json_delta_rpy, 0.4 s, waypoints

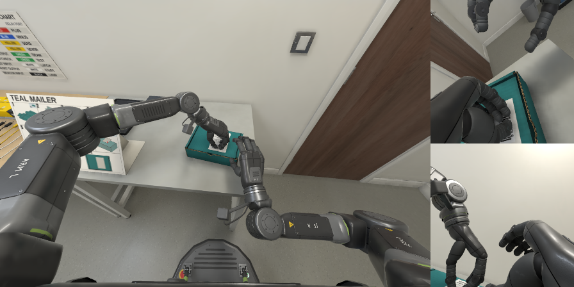R 394 -61 1008, 87 29 -40, 45 -15 88, 60, tips 15 9 124, 21 84 125, 4 84 125, -13 85 122, -27 87 109. L 485 -6 929, 0 -1 -100, 5 100 -1, 5, tips 16 -39 123, 21 -59 125, 4 -59 124, -12 -60 122, -27 -62 109. Base. Camera 90 0 1385, 67 1 -74, 1 -100 0

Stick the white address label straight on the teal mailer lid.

{"right": {"position": {"x": 0.4, "y": 0.2, "z": -0.5}, "rotation": {"roll": 0.0, "pitch": 0.1, "yaw": 0.0}, "grip": 0.63, "thumb": {"thumb_x": 0.1, "thumb_y": -0.2, "thumb_z": 0.0}, "index": {"index_x": 0.0, "index_y": -0.3, "index_z": 0.0}, "middle": {"middle_x": 0.0, "middle_y": 0.2, "middle_z": 0.0}, "ring": {"ring_x": 0.0, "ring_y": -0.3, "ring_z": 0.0}, "little": {"little_x": 0.1, "little_y": -0.1, "little_z": 0.0}}, "left": {"position": {"x": 13.5, "y": -2.4, "z": -2.4}, "rotation": {"roll": 0.4, "pitch": 0.0, "yaw": 0.0}, "grip": 0.00, "thumb": {"thumb_x": 0.6, "thumb_y": -13.4, "thumb_z": -4.8}, "index": {"index_x": -1.1, "index_y": 8.1, "index_z": -2.8}, "middle": {"middle_x": 0.0, "middle_y": 5.0, "middle_z": -1.3}, "ring": {"ring_x": 0.0, "ring_y": 0.1, "ring_z": 0.0}, "little": {"little_x": 0.0, "little_y": -0.3, "little_z": -0.2}}, "base": {"forward": 0.1, "left": 0.1, "turn_left": 0.0}}
